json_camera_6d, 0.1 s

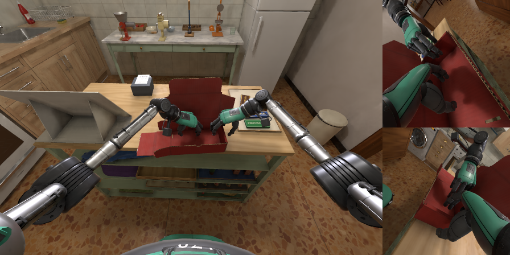R 140 25 670, -18 67 72, -98 -12 -13, 58, tips 15 11 124, 24 84 126, 6 83 125, -9 40 71, -21 39 59. L -9 28 693, -1 54 84, -99 9 -8, 59, tips 15 -10 124, 24 -84 125, 7 -83 125, -10 -41 66, -22 -39 60. Base. Head 2 45. Camera 1393, 0 -68 -74
{"right": {"position": [0.140, 0.025, 0.670], "rotation": [-0.002, 0.729, -0.685, -0.984, -0.122, -0.127], "gripper": 0.058, "thumb": [0.015, 0.011, 0.124], "index": [0.024, 0.084, 0.126], "middle": [0.006, 0.083, 0.125], "ring": [-0.009, 0.040, 0.071], "little": [-0.021, 0.039, 0.059]}, "left": {"position": [-0.009, 0.028, 0.693], "rotation": [0.119, 0.837, -0.535, -0.993, 0.093, -0.075], "gripper": 0.059, "thumb": [0.015, -0.010, 0.124], "index": [0.024, -0.084, 0.125], "middle": [0.007, -0.083, 0.125], "ring": [-0.010, -0.041, 0.066], "little": [-0.022, -0.039, 0.060]}, "base": [0.000, 0.000, 0.000], "head": [0.038, 0.785]}

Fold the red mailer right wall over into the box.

{"right": {"position": [0.118, -0.001, 0.642], "rotation": [-0.100, 0.723, -0.684, -0.993, -0.117, 0.021], "gripper": 0.080, "thumb": [0.015, -0.001, 0.124], "index": [0.024, 0.094, 0.126], "middle": [0.006, 0.094, 0.125], "ring": [-0.010, 0.040, 0.067], "little": [-0.021, 0.039, 0.059]}, "left": {"position": [-0.020, 0.005, 0.657], "rotation": [0.251, 0.790, -0.559, -0.968, 0.206, -0.143], "gripper": 0.045, "thumb": [0.015, -0.022, 0.123], "index": [0.023, -0.077, 0.125], "middle": [0.007, -0.077, 0.124], "ring": [-0.010, -0.041, 0.065], "little": [-0.021, -0.039, 0.059]}, "base": [0.000, 0.000, 0.000], "head": [0.035, 0.784]}
